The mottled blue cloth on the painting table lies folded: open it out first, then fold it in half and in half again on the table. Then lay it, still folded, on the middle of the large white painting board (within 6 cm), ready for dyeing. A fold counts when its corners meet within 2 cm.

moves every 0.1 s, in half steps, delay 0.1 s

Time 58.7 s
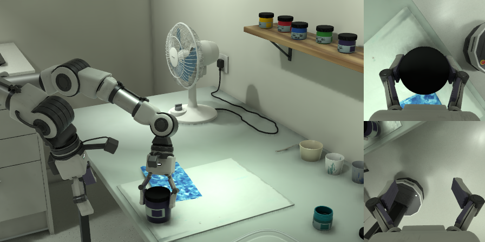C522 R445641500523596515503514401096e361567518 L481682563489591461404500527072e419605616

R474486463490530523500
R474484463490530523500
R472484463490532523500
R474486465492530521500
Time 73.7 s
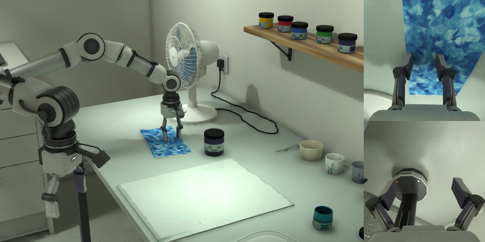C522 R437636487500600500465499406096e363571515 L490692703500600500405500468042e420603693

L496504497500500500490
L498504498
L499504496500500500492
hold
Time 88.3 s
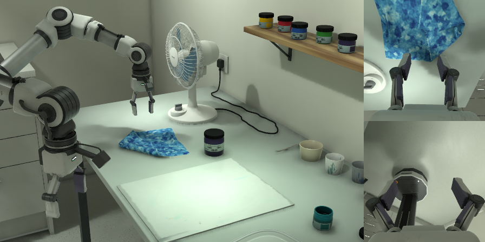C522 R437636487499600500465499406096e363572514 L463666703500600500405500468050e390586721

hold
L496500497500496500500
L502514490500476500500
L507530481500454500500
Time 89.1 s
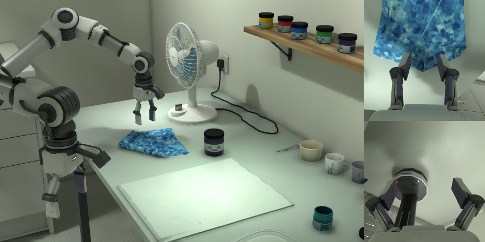C522 R437637487499600499465499406096e363572515 L466675699499600500425500434050e396586715

L505542485498460500500
L504542490498480500500
L501546496
L498544498500498498500
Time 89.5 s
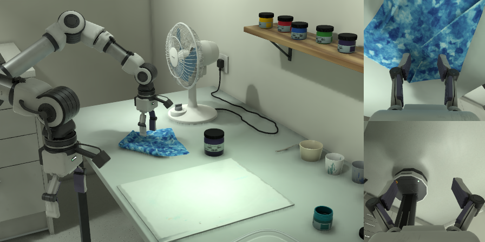C522 R437636487499600499465499406096e363571515 L468684696499600500447499415050e402588710

L496526497
hold
hold
hold
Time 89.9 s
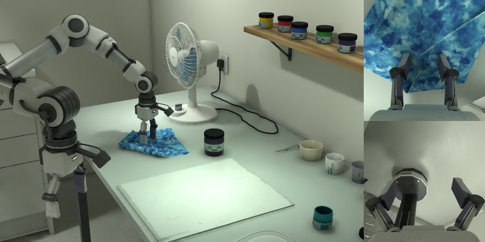C522 R437636487499600500465499406096e363571515 L468691696500600500448500414050e405591709

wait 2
L498498500
L500500498
L501502496
L498502498
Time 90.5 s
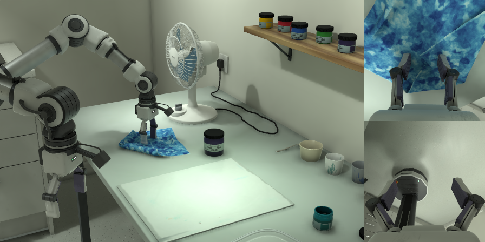C522 R437636487499600500465499406096e363571515 L468691696500600500448500415050e405591709

L498500500
L498502500
L498500498500500500494
L498498498
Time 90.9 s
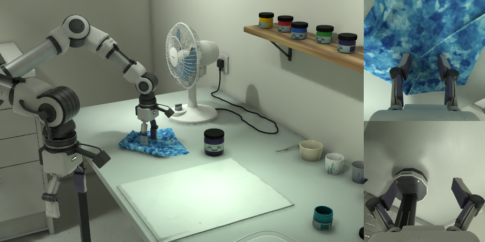C522 R437636487499600500465499406096e363571515 L469692696500600500448500415050e406591708

L498498498500500500489
L500498498
L500498500500500500493
L500500498
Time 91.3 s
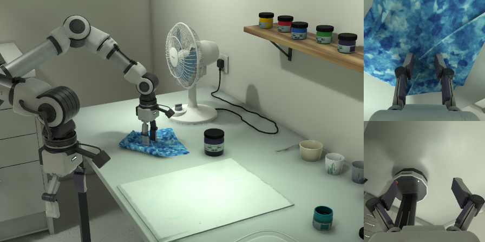C522 R437636487499600500465499406096e363571515 L469692695499600500448500415038e406591708

L498502498500500498494
L498502498
L500502498500500500494
hold
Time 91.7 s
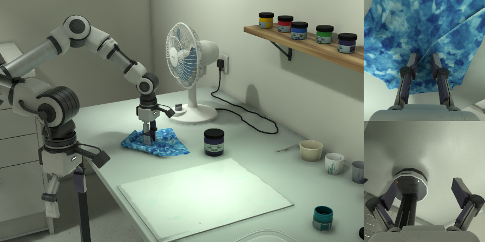C522 R437636487500600500465499406096e363571515 L470692695500600500448500415025e406591707

L500502498502500500493
hold
L500502498
hold
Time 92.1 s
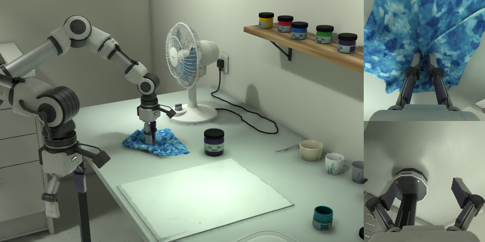C522 R437636487499600500465499406096e363572515 L470692695499600500448500415012e407591706

hold
hold
L496490499
L496478501
L496468501
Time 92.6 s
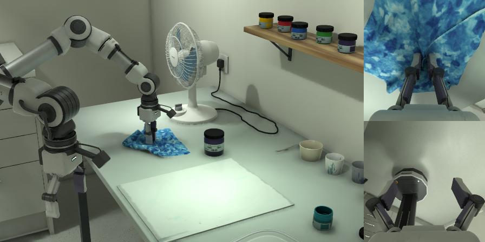C522 R437636487499600500465499406096e363572515 L470692695499600500448500415012e407591706

L494468499
L494480499
L496492499500500500488
hold
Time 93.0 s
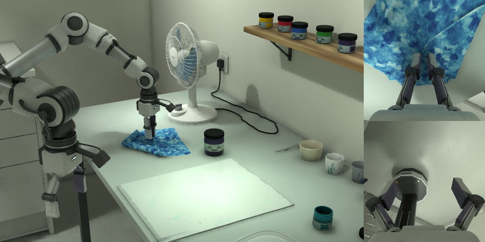C522 R437636487500600500465499406096e363571515 L470686695500600500448500415012e405588707

hold
L498498498
hold
L498498498
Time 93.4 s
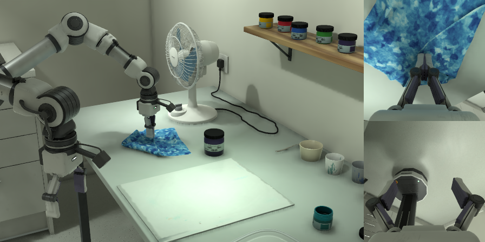C522 R437636487499600500465499406096e363571515 L470686695500600500448500415000e405588707

hold
hold
L498498502500500500525
L499500506500500500540
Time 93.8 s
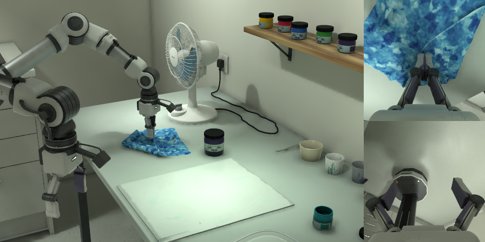C522 R437636487499600500465499406096e363571515 L470687695500600500448500415000e405588707

L499504508500500500540
L499508508500500500532
L497514504
L498516502
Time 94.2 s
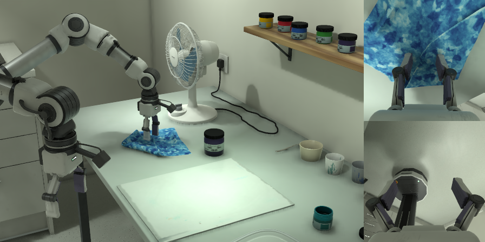C522 R437636487499600500465499406096e363571515 L471688696499600500448500415050e406590707

hold
L496500499
hold
hold
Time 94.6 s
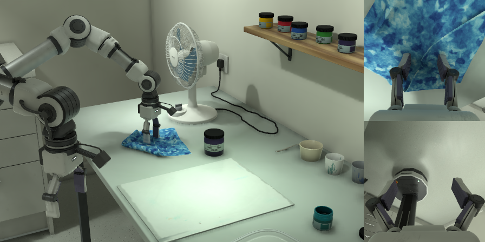C522 R437636487499600500465499406096e363571515 L471690697499600500448500415050e406591707

L502502500500500498494
L504506501500500498482
L504504499500500500500
L502498498500500500488
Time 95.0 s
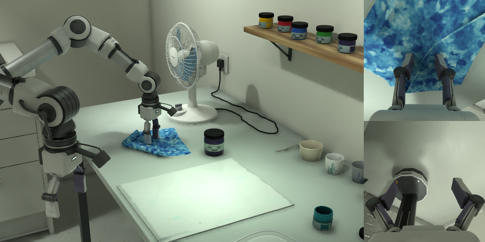C522 R437636487499600500465499406096e363571515 L471691697500600500448500415033e407591707

hold
L498496498500500500488
hold
L500498498500500500495
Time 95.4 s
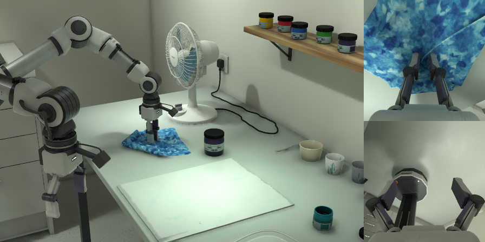C522 R437636487499600500465499406096e363571515 L472691697500600500448500415010e408591706

L498498498500500500495
L496496499
L494496501
hold
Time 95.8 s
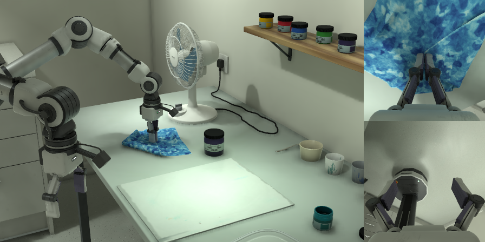C522 R437636487499600500465499406096e363571515 L472691696499600500448500415002e408591705

hold
hold
L486474485
L477454468
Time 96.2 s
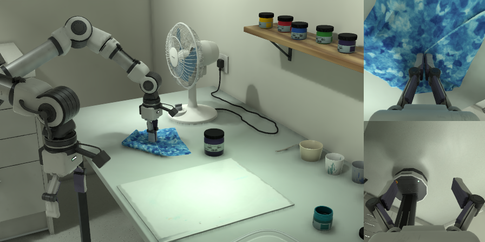C522 R437636487499600500465499406096e363571515 L472691697499600500448500415002e408591706

L469448454500498498500
L465454447
L458466438500498500500
L454478429
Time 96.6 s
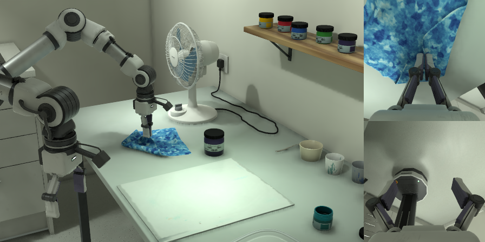C522 R437636487499600500465499406096e363571515 L468683689501600501449501414002e403584706

L452490425498498502500
L450502424498496502500
L452516429
L455524433498498500500
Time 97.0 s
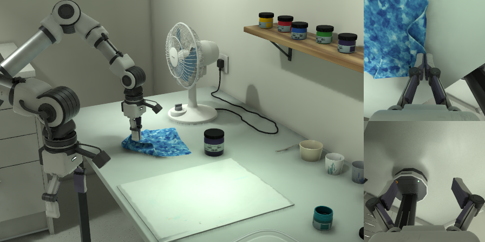C522 R437636487499600500465499406096e363572515 L457680672500600501451501413002e402576699

L460528440498498500500
L465528447
L468530454498498502500
L472528461
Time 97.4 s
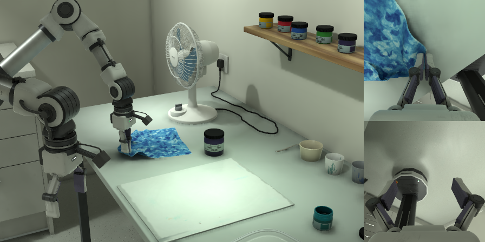C522 R437636487499600499465499406096e363571515 L450686660501600501452501412002e405572687

L482516477
hold
L496500499
hold
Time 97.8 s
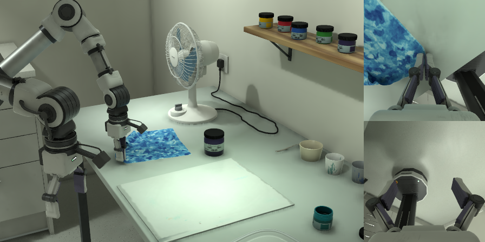C522 R437637487499600500465499406096e363571515 L446690654500600501452501412002e407572681

hold
hold
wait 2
L496498497500500498508
L496498497500500498520
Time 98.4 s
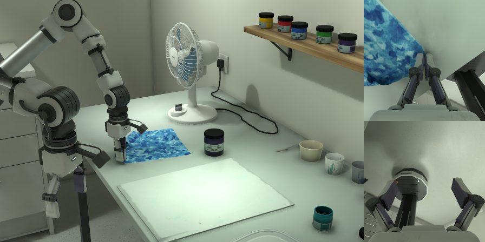C522 R437636487499600500465499406096e363571515 L446690654500600500452500412002e407572681

L496498497
L495498495
L487494483
L482486473
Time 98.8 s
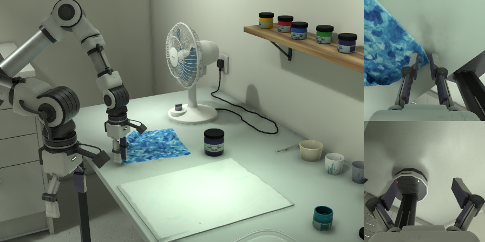C522 R437636487499600500465499406096e363571515 L446690653501600500452500412022e407572680

L484456473
L490434488500504500505
L507448530500524502500
L524476569498546502506
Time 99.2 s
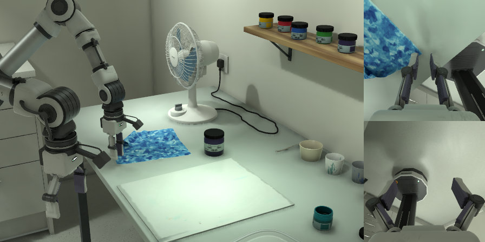C522 R437637487499600500465499406096e363571515 L443682649501600501451501413025e402565676

L533492589498558502500
L535492591500562500505
L533490589502562498500
L531490587504560499505
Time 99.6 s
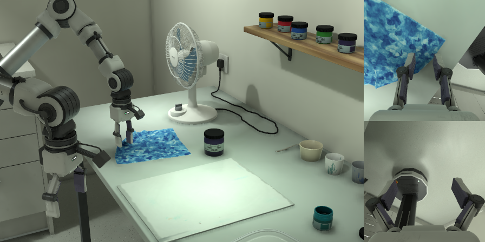C522 R437636488499600500465499406096e363571515 L450678665500600498422499438036e399572698

L531490589504560499500
L531492591502560500504
L533492591502560500500
L533490591502562498505
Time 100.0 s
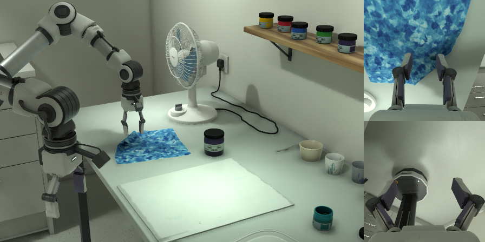C522 R437636487500600500465500406096e363571515 L457677684500600498403499477045e395582713

L533490589502562498500
L530492582504556499500
L517494552504536499500
L503496519
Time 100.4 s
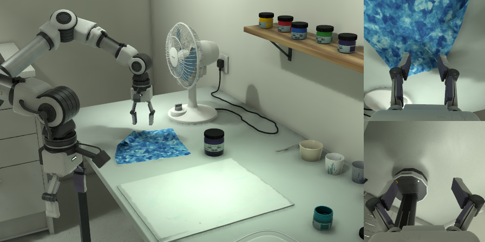C522 R437636487499600500465499406096e363572514 L464675702500600498402500521050e394589720

hold
hold
L494522487
L492546476502498500500
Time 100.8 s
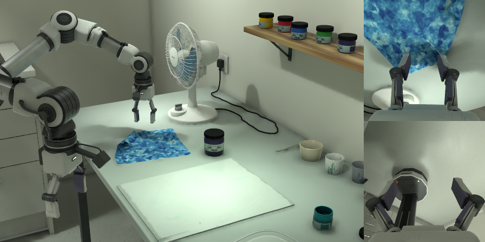C522 R437636487499600500465499406096e363571514 L465675705500600499403500526050e393589720

L492552474
L492548478
L492544486500498498500
L495536495
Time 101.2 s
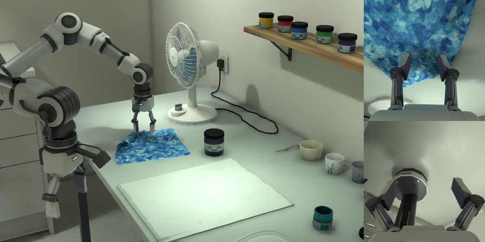C522 R437637487499600500465499406096e363572515 L464686700499600500403499525050e398591717

L496520497
hold
hold
hold
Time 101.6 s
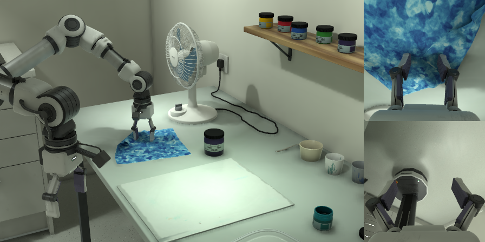C522 R437636487499600499465499406096e363571515 L464691699500600501403500525050e400592716

hold
hold
L496500501
L494500501
L494500501
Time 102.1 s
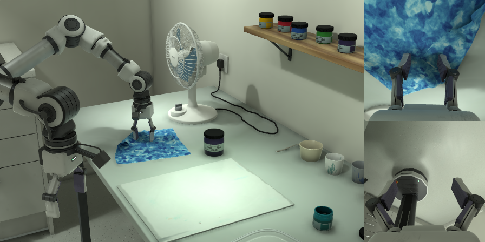C522 R437636487499600500465499406096e363571515 L463691699500600500403500525050e400592716

L496500499
L496502499
L496502499
L496500497500500500494
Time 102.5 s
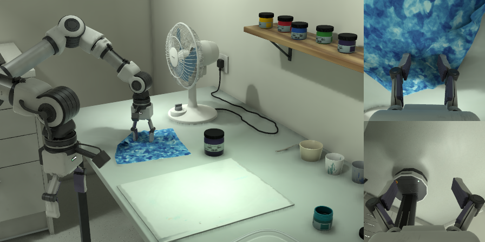C522 R437636487499600500465499406096e363571515 L463692699500600500403500525050e400593716

L496500497
L496500497500500500490
L496502497
L499504496500500500492
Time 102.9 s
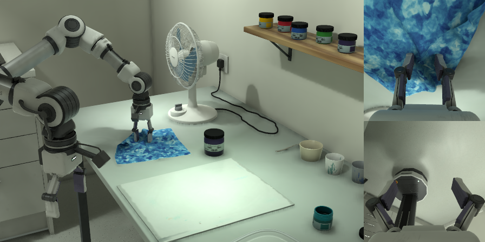C522 R437636487500600500465499406096e363571515 L463692699500600500403500525039e400593716

L497502495
L496504497500500498494
L496504497
L496504497500500500493
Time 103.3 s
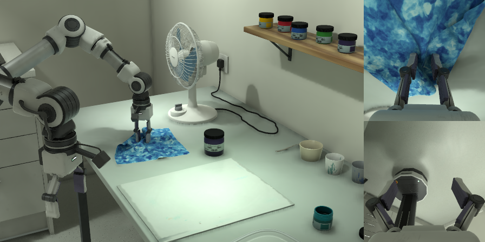C522 R437636487499600500465499406096e363572515 L463692698500600501403500525026e400592716

L496502497
L496502497500500500494
L497502495
L497502495500500498497
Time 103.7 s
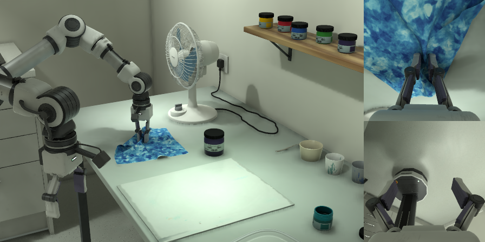C522 R437636487499600500465499406096e363572515 L463692698499600501403499525013e401592715

hold
L494502497
hold
L496502497
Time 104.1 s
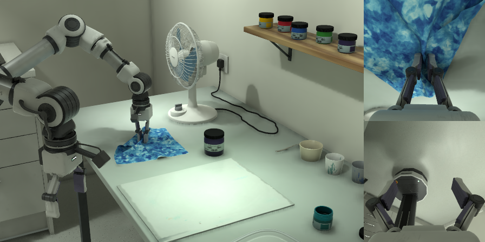C522 R437636487499600500465499406096e363572515 L463692697500600501403500525010e401592715

L496502497
hold
hold
L496490501
L495478503
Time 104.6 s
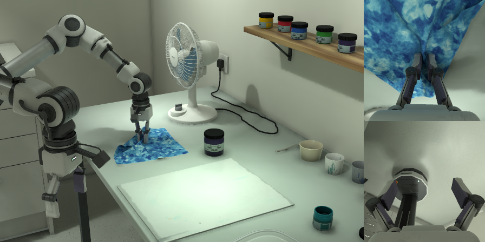C522 R437636487499600500465499406096e363572515 L463692697500600501403500525010e401592715

L498470502
L496470499
L496480499
L498492502500500500495
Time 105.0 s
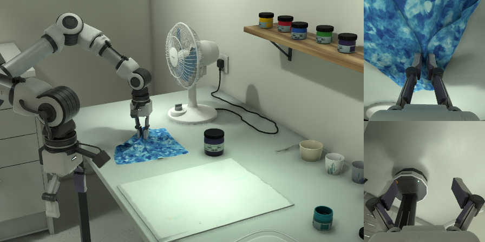C522 R437636487499600500465499406096e363571515 L463687697500600501403500525010e398590716

L498498502500500500490
L496500497
hold
L496498497
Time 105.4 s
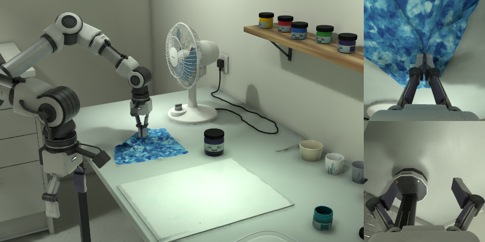C522 R437636487499600500465499406096e363571515 L463687697500600501403500525001e398590717

hold
hold
hold
hold
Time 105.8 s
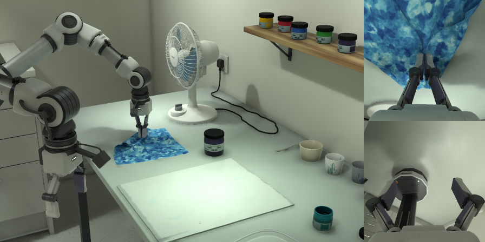C522 R437636487499600500465499406096e363571515 L463687697500600501403500525001e398590716

hold
hold
hold
hold
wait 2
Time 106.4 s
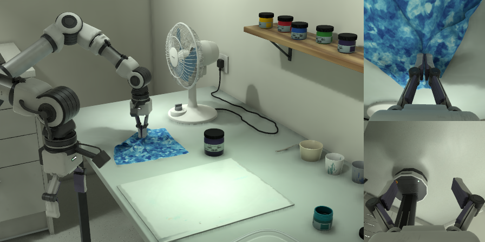C522 R437636487499600500465499406096e363571515 L463687697500600501403500525001e398590716

hold
hold
hold
hold
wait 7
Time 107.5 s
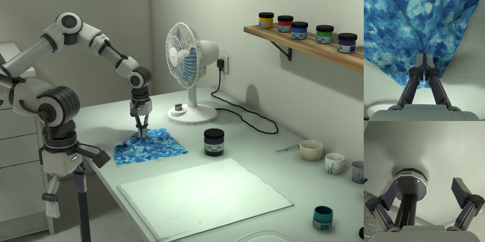C522 R437636487499600500465499406096e363571515 L463687697500600501403500525001e398590717

hold
hold
hold
hold
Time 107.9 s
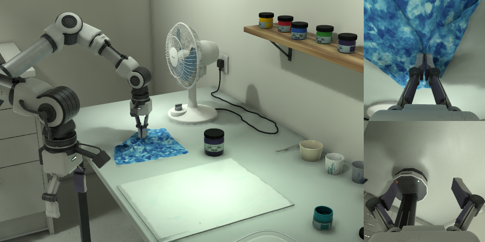C522 R437636487499600500465499406096e363571515 L463687697500600501403500525001e398590717

hold
hold
hold
hold
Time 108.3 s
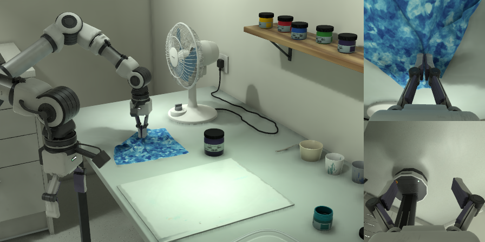C522 R437636487499600500465499406096e363571515 L463687697500600501403500525001e398590716

hold
hold
hold
hold
